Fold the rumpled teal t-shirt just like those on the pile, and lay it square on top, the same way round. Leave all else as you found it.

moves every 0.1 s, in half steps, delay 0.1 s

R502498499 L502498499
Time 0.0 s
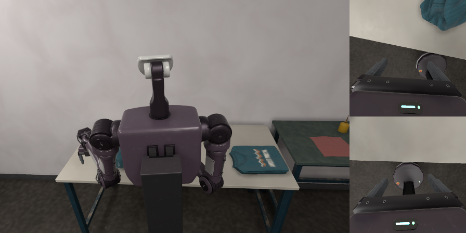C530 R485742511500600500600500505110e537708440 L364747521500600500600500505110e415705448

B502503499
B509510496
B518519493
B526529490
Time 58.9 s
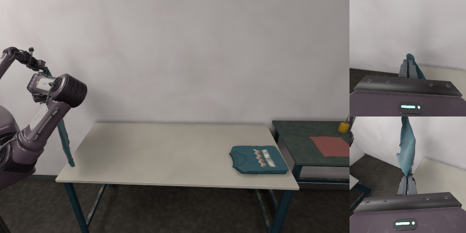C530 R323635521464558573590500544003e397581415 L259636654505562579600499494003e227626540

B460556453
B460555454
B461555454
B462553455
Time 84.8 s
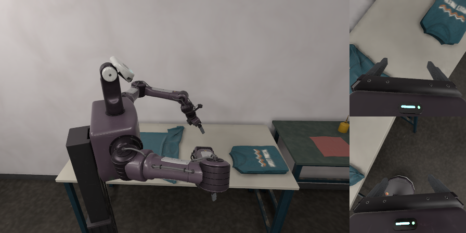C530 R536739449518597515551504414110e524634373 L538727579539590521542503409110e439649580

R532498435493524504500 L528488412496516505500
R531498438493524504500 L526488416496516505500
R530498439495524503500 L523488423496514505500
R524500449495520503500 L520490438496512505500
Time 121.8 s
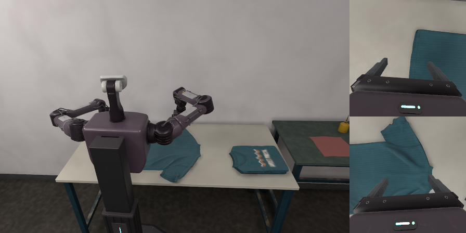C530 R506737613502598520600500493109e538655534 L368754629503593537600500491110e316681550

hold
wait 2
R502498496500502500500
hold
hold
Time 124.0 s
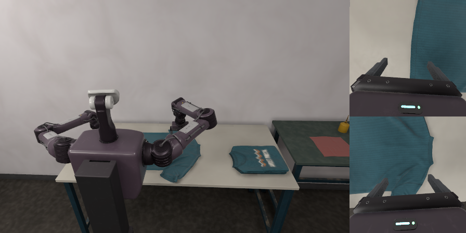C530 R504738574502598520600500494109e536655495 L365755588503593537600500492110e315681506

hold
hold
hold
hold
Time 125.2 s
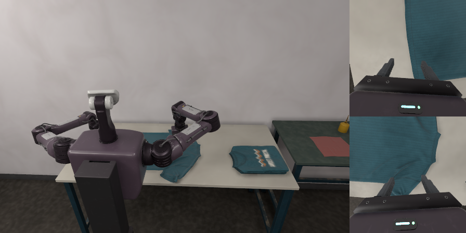C530 R502742564500598518599497516069e540657490 L367756580507595532594504467060e313680504

R493520463496476498500 L506506474495528507500
R493520463496476498500 L507506475494528506500
R494518465496476498500 L507508475494528506500
R493516467497476499500 L507508475496530505500
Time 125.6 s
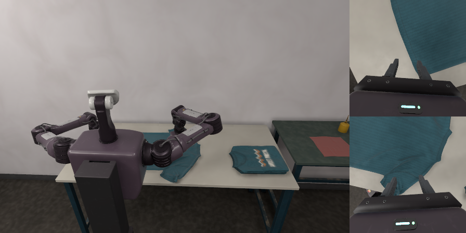C530 R500747556499599515594496534060e542658487 L368758575508596526585507447050e312680504

R493516467496476500500e501496497 L507508473496530505500
R494518465495478499500e502496496 L505506472494528506500
R495516464496478498500 L503506473495528507500
R495518464496476498500 L506506474495528507500
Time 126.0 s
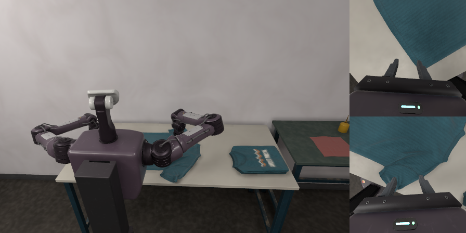C530 R499750550497599512588497548060e543658486 L369760571509597521572508431050e312680504

R494518462496476498500 L506506474494528506500
R494518462496476498500 L506506474494528506500
R495518464496476498500 L506506474496528505500e503492505
R495518464496476498500 L506506474496528505500
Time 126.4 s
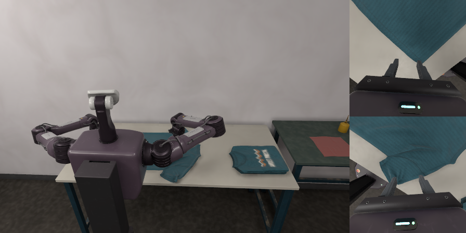C530 R498754542497600508577497564060e545660484 L371762565509598515555508417050e313680504

R495518464496476498500 L506506474494528506500
R495518464497476499500 L506508474494528506500
R495518464497476499500 L506508474494528506500
R497518463496478498500 L506508474494528506500
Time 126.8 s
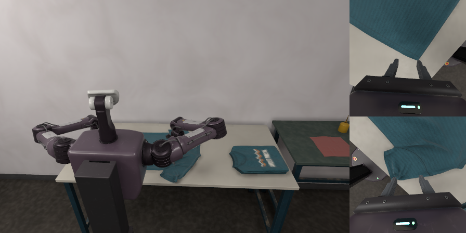C530 R497759535497600506564497577060e546661482 L372763560507599509536506407050e313679505

R495518464496478498500 L504506475497528506500e508494509
R495518464496476498500 L504506475497530506500e510482513
R496518465498476497500 L504506475494530506500e514480517
R498518464496476498500 L504506475494528506500e514478517
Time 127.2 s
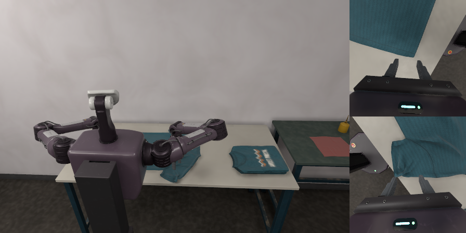C530 R496764526499600502547498588060e547663481 L373765554504600504511503401050e315676507

R496518465496476498500 L504508475494526506500
R497514470497482499500 L502506480496522505500
R497508479499488498500e502514499 L503504485498516504500e510496510
R499504489499494498500 L501502490498508501500e506492506
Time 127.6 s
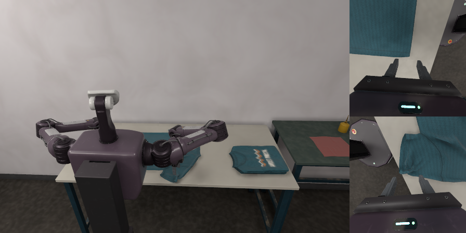C530 R495767520500600500535500594060e548664480 L374767550501600500495500400050e317675509

R499500494 L500498496
L497498499500500500500
hold
hold
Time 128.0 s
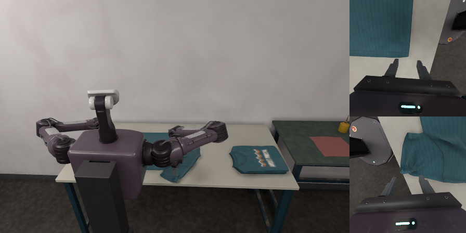C530 R495767520500600500533500594060e548665480 L374767549500600500493500400050e317673510

hold
L500498496
hold
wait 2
R498510497500498500490 L499510498500500500486
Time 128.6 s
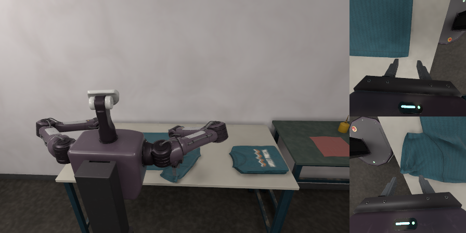C530 R495767520500600500533500594060e548665480 L374767549500600500493500400050e317673509

R495522496 L500522500
R492532493 L504536502
R490540494503500501500 L505546501
R491544492 L504550502
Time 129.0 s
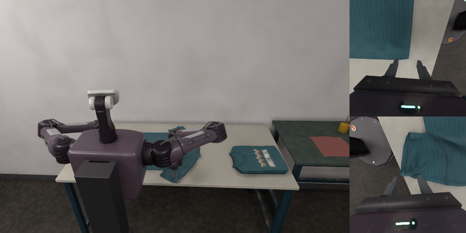C530 R494773519500600499532500595050e547667482 L374773550500600499493499400047e318676510

R492542491 L503548501
R493534492 L504540500
R494526494 L502528499
R498512497 L501514497
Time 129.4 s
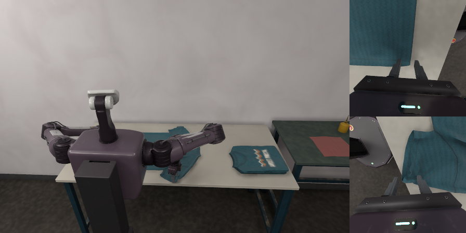C530 R492782518500600500532500595050e545672485 L375784550500600499493499400036e321681512

R498502497
hold
hold
hold
R500500500 L499500498
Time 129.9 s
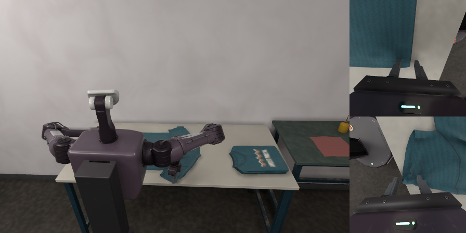C530 R492782517500600500532500595050e545672485 L375784550500600500493500400036e321681512

R500502500 L499502498
R501502497 L499504498
R501502497
R499502498 L499502498
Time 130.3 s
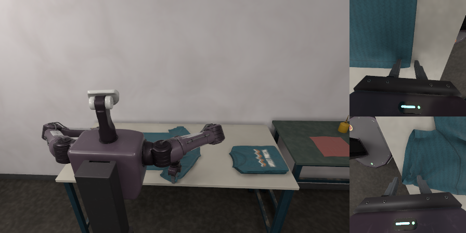C530 R492783518500600500532500595050e545672485 L375785550500600500493500400036e321682512

R499502498 L499502498
L501502497
R499500498
hold
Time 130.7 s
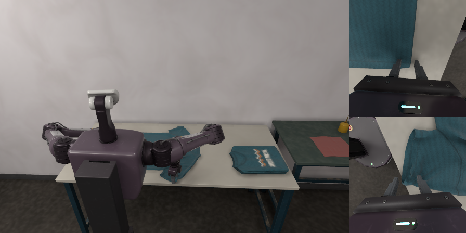C530 R492784518500600500532500595050e545672485 L375786550500600500493500400036e321682512

L499498498
R499498498500500500475 L499498498500500500482
hold
hold
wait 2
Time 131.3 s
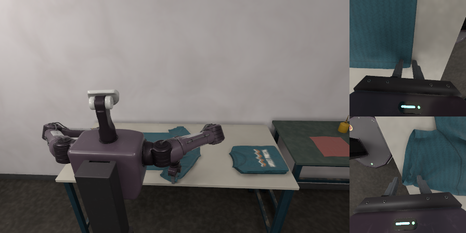C530 R492784518500600500532500595050e545672486 L375786550500600500493500400018e321682512

hold
L499502498
R501500497
R501502497 L499504498
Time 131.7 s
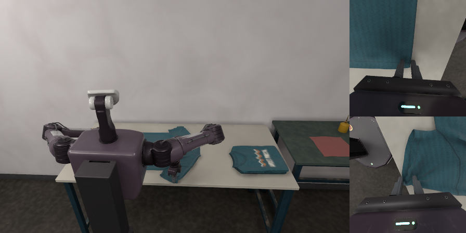C530 R492784518500600500532500595025e545672486 L375786550500600500493500400018e322682512

R501504497
L499504498
R499502498
R500504500 L499502498
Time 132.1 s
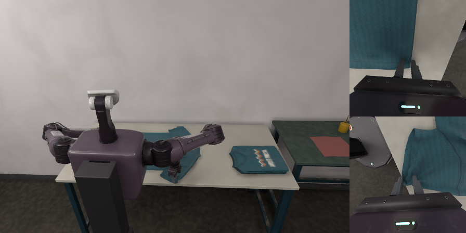C530 R492785517500600500532500595025e545673486 L375786550500600500493500400018e322682512

R500504500
R499502498
R499502498
R499502498
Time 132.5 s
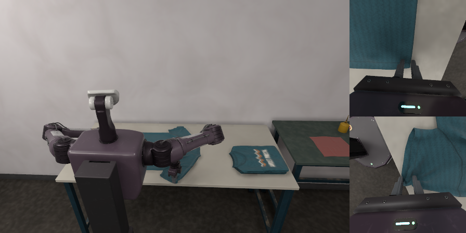C530 R492785518500600500532500595025e545673486 L375786550500600500493500400018e322682513

R499502498
R499502498
R499502498
R499502498500500500497
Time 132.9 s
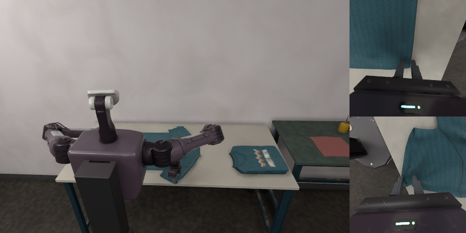C530 R492786518500600500532500595025e544674486 L375786550500600500493500400018e322682513

R500502500500500500509
hold
R499502498500500500490
hold
R501502497500500500514
hold
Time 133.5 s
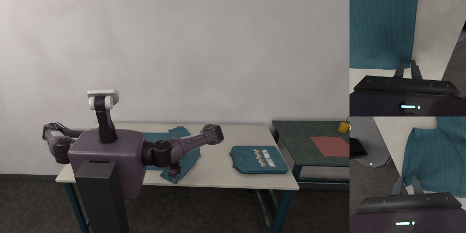C530 R492786518500600501532499595018e544674486 L375786550500600500493500400018e322682513

R500502496498500501509
hold
R500502500
hold
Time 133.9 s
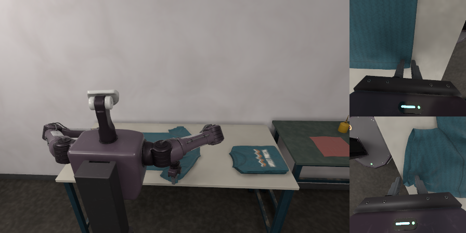C530 R492786517500600500532500595038e544674486 L375786550500600500493500400018e322682513

hold
hold
hold
hold
R501502497500500500490 L499502498500500500491
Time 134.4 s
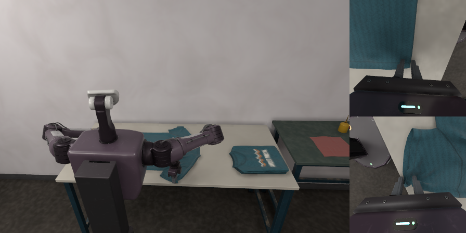C530 R492786518500600500532500595025e544674486 L375786550500600500493500400018e322682513

R501502497500500500490 L499502498500500500491
R500502496500500500492 L499502498500500500491
R500502496498500501492
hold
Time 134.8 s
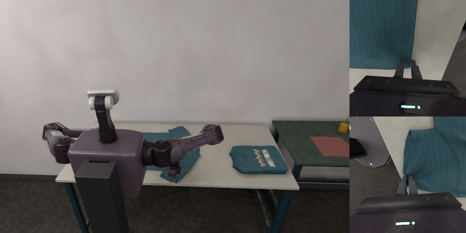C530 R492786518500600500532500595005e544674486 L375786551500600500493500400008e322682513

R501502497500500500500 L498504497500500500495
hold
L500502496
hold
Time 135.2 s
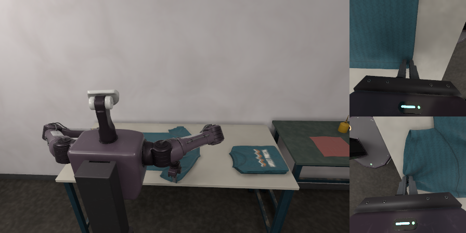C530 R492786518500600501532499595005e544674486 L375786551500600500493500400008e322682512

hold
hold
L498504497
hold
L498502497
R500504496
hold
R500502496
L498504497
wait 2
L498502497
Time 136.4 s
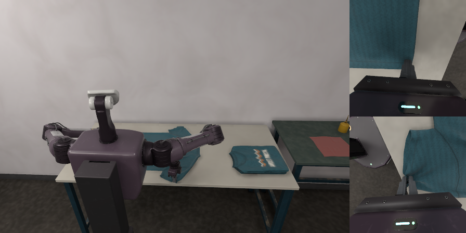C530 R492786518500600501532499595005e544674486 L375786550500600500493500400000e322682512

hold
hold
L498504497
hold
hold
L498502497
hold
hold
L498504497
hold
hold
hold
L498502497
hold
hold
L498504497
hold
hold
L498502497
hold
L499504498
hold
L498502497
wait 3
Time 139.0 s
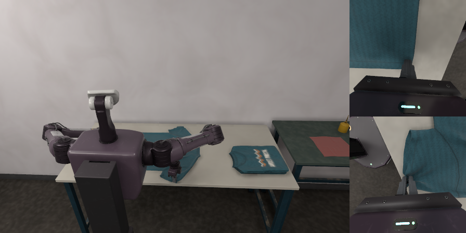C530 R492786518500600501532499595005e544674486 L375786550500600500493500400000e322682512

L498504497
hold
hold
hold
L498502497
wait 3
L498504497
hold
hold
L500496496503500501500
L501490495505500501500
L502490496504500500500
hold
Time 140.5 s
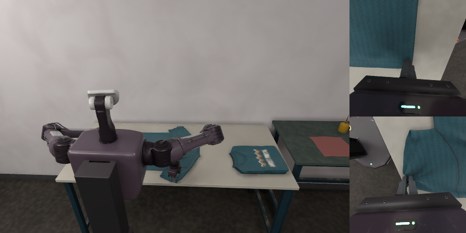C530 R492786518500600501532499595005e544674486 L375785550500600503493503400000e321682512

hold
hold
L499498498502500499540
L501496497503500501540
L501496497503498501540
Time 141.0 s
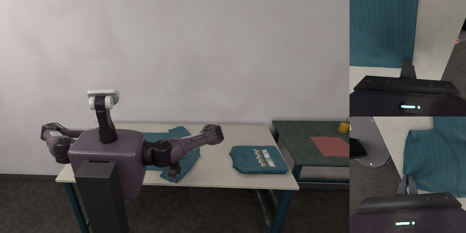C530 R492786518500600501532499595005e544674486 L376785550500600504493504400000e320682511

L502498499503498501540
L502500499502500499536
L501500497502500499500
L499500498
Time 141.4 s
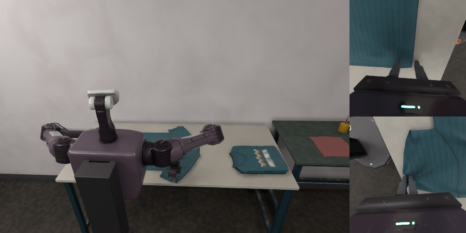C530 R492786518500600501532499595005e544674486 L376785550500600505494505400044e320682511

hold
hold
L501502497502502499500
L501506497
L499510498
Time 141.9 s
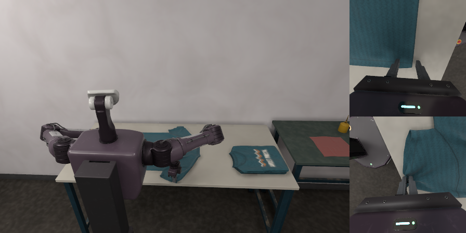C530 R492786518500600501532499595005e544674486 L376785550501600506493506400044e319682511

L500508500
L500504500
hold
hold
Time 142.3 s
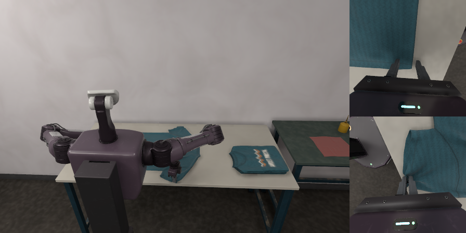C530 R492786518500600501532499595005e544674486 L376786550501600506493506400044e320683511

hold
L502504499
R501502497
hold
hold
hold
L500506500
hold
L499504498
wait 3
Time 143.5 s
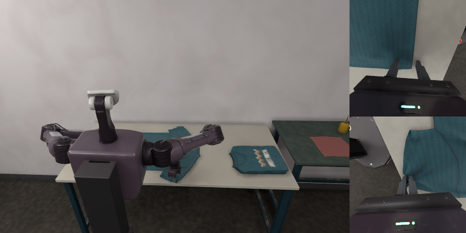C530 R492786518500600501532499595005e544674486 L376786550501600506493506400044e320683511

hold
hold
L502506499502500499480
hold
L500504500
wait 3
L499504498
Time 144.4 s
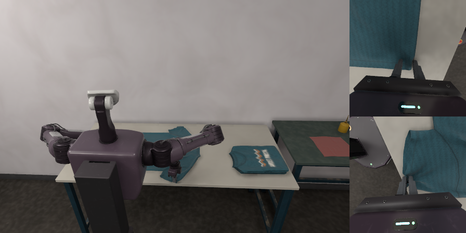C530 R492786518500600501532499595005e544674486 L376786550501600506493506400024e320683511

hold
hold
L499506498
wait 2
L498506497500500500490
L498504497500500500490
L498504497500500500490
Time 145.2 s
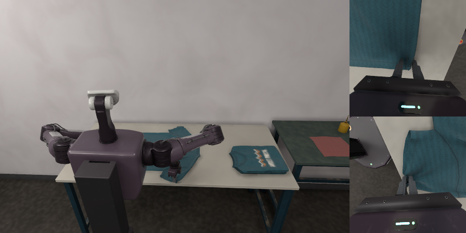C530 R492786518500600501532499595005e544674486 L376786550501600507493507401024e320683511

L499504498500500500491
L500506496498500501493
L499506494498500501495
hold
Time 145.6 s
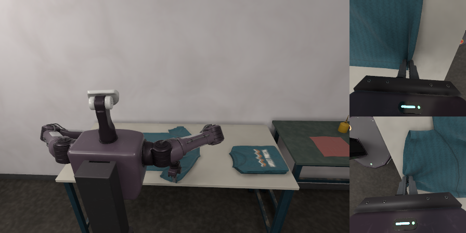C530 R492786518500600501532499595005e544674486 L376786551501600507492507401004e320683511

hold
L497504495
hold
L498506497
hold
L498504497
hold
hold
L498506497
hold
L498504497
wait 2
L498506497
hold
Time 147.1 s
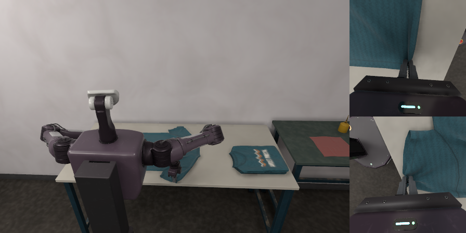C530 R492786518500600501532499595005e544674486 L376786550501600507492507401004e320683511

L498504497
hold
hold
hold
L498506497
hold
hold
L498504497
hold
hold
L498506497
hold
L498504497
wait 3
L498506497
hold
hold
L498504497
hold
hold
L498506497
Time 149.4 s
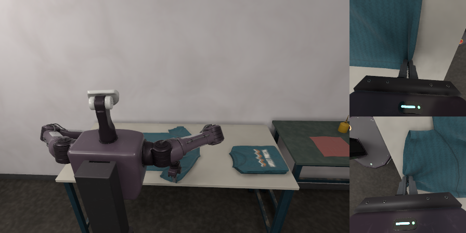C530 R492786518500600501532499595005e544674486 L376786550501600507492507401004e320683511

hold
L498504497
hold
hold
L498506497
hold
L498504497
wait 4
R501500497 L498502497
R500498496 L498500497
R500494496500500500495 L497496495
R500490496 L499492494
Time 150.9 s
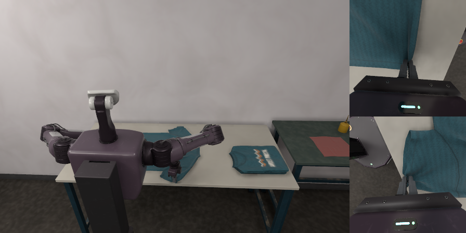C530 R492786517500600500532500595005e545674486 L376786550501600506492507400003e319683510

R500488496 L500490496
R500488496 L498488497
R500490496 L498490497
L500494496
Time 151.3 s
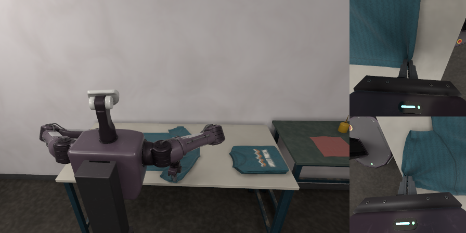C530 R492783517500600501532499595002e545673485 L376784550501600507492507400003e319682510

R499498498
R499498498
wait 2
L499498498
R501498495 L499496494
R502496487 L499494487
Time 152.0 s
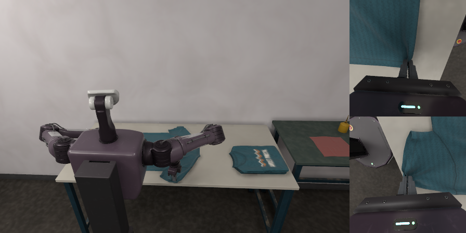C530 R492783517500600500532500595002e545673485 L376784549501600506492506400003e319682510

R500496477 L498494476
R499494466 L495492466497498499500
R499494462498500501500e510510478 L493492460
R498496460e511514475 L494494457497500499500
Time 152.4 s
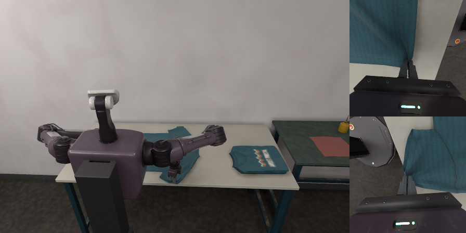C530 R492782511500600500532500595002e548673480 L375782544501600505493505400003e315681507

R498498460 L496496456
R498496460 L497498458497500502500
R498498460 L497500458497500502500
R499498459 L497500458497500499500
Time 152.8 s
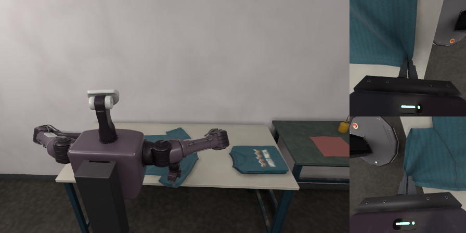C530 R492781504500600500532500595002e550674476 L374782536501600504493504400003e313681505

R497498458 L496500456497500499500
R497500458 L496500456
R497500458 L497500458497500499500
R499500457e507510473 L498498460496500500500
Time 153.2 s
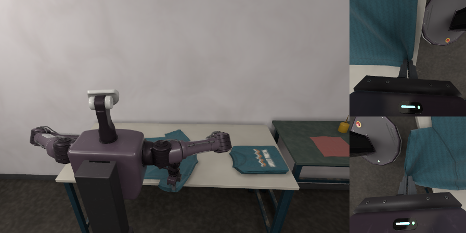C530 R491781494500600500532500595002e552675469 L373782526501600502493502400003e310682500

R498500460e507510475 L498498464e495496496
R498500469 L498500471
R498500480 L499500482
R500500491 L500500491
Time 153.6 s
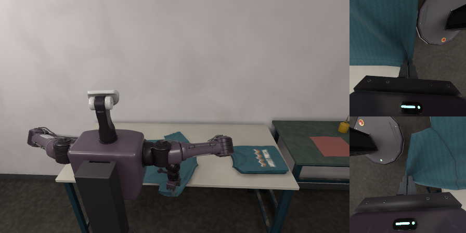C530 R491781487500600500532500595002e553677465 L373782519500600500493500400003e309681499

hold
hold
hold
hold
